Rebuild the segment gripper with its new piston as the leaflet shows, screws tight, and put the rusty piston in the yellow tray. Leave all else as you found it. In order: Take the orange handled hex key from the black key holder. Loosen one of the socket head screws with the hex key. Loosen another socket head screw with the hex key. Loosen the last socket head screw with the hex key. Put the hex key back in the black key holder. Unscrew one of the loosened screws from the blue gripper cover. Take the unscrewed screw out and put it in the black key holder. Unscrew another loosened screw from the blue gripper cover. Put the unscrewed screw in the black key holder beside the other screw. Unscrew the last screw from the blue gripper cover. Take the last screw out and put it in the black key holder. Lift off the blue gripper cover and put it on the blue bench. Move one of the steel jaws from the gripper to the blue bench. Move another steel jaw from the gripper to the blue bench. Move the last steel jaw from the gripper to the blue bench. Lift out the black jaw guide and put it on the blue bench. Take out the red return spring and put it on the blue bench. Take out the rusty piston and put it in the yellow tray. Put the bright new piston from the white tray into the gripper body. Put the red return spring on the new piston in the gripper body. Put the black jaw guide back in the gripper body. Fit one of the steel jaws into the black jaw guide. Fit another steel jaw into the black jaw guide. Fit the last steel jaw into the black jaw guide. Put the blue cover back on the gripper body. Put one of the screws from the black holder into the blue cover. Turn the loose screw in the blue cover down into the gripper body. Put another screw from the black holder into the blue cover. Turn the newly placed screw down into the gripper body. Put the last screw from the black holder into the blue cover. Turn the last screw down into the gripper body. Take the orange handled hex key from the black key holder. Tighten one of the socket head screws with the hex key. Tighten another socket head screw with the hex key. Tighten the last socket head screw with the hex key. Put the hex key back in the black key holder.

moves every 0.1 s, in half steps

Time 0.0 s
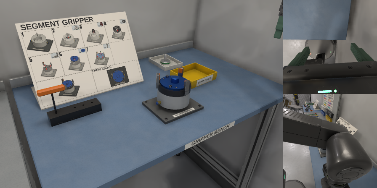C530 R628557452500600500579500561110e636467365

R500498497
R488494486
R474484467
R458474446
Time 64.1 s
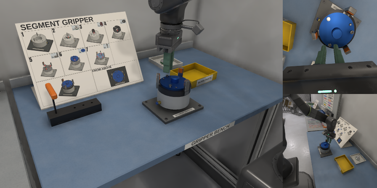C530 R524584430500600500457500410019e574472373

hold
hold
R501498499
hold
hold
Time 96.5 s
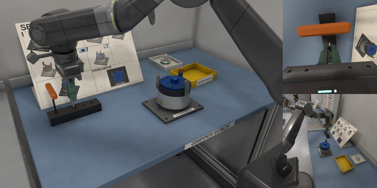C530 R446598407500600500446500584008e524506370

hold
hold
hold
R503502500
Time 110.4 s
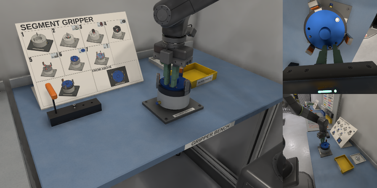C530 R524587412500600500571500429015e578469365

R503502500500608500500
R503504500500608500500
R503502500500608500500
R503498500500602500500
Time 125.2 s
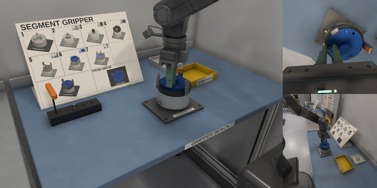C530 R524587412500600501551499586015e578469365

R501498499500608500500
R500498500499608501500
R500498500499608501500
R501500499500610500500
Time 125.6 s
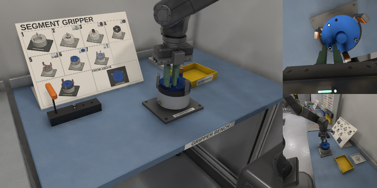C530 R524587412500600500597500523015e578469365

R501500499500610500500
R503500500500608500500
R501498501500608500500
R501498501500608500500
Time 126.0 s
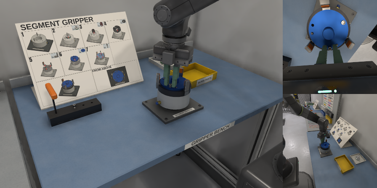C530 R524587412500600500583500445015e577470365

R501498499501608501500
R501500499501608501500
R501502499500608500500
R503502500500608500500
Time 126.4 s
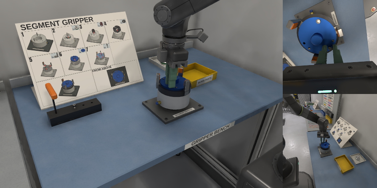C530 R524588412500600500518500402015e577470365

R503500500500602500500
R501500499500564500500
R500500500500524500500
hold
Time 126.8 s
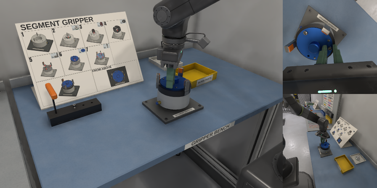C530 R524588412500600500469500405015e577470365

hold
R503498500501498501485
hold
R501498499500500500500
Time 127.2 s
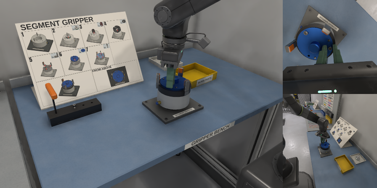C530 R524588412500600500470500405015e577469365

hold
hold
hold
R500500500500492500500
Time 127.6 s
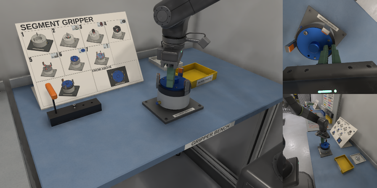C530 R524588412500600500470500405008e577470365

R500500500500454500500
R500500500500414500500
R500500500500396500500
R500498500500392500500
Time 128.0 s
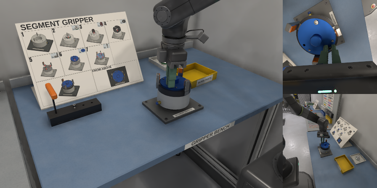C530 R524588412501600500531500405008e577470365

R500498500499390501500
R503498500499390501500
R503498500500390500500
R503498500500392500500
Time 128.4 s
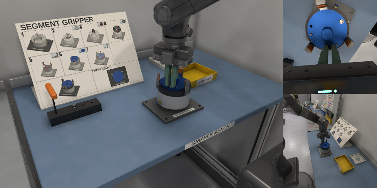C530 R524588412500600500590500457008e577470365

R503496500500392500500
R503496500500392500500
R503496500500392500500
R503498500500392500500
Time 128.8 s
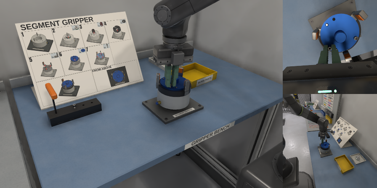C530 R524588412500600500597500526008e578469365

R503498500501390501500
R503496500501390501500
R503496500500392500500
R503496500501392499500
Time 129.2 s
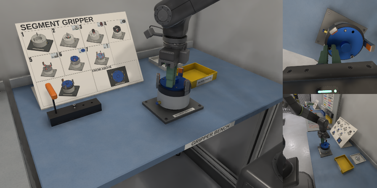C530 R524588412500600500539500592008e578469365

R503496500501392499500
R501496501500392500500
R501496499500392500500
R501496499500392500500
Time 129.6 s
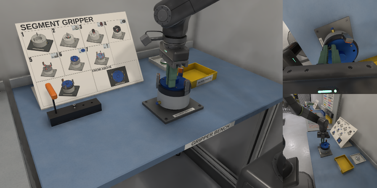C530 R524587412500600500461500592008e578469365

R501496499500390500500
R500496500500390500500
R500496500501392501500
R500496500501392501500
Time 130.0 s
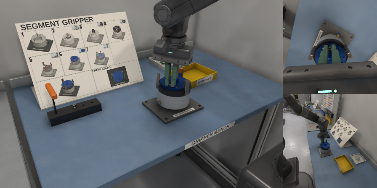C530 R524587412500600500410500544008e578469365

R501498499500392500500
R501500499500392500500
R501500499500392500500
R500498500500398500500
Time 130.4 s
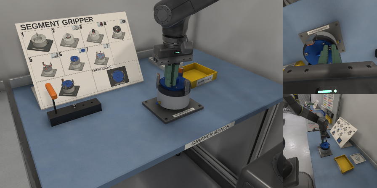C530 R524587412500600500410500457008e578469365

R500494500500436500500
R501488499
R503480500
R503474500500500500500
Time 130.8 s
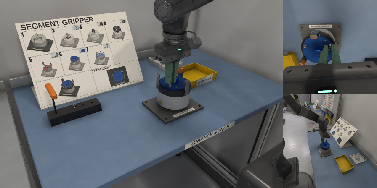C530 R524584412500600500419500441008e579469364

R503470500
R501468499
R500476500
R500486500
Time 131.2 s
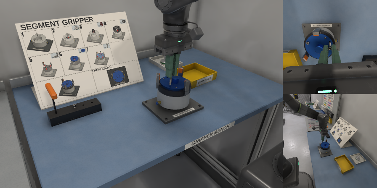C530 R524579412500600500419500441008e582468363

hold
R503496500
hold
hold
R489486497500510500500
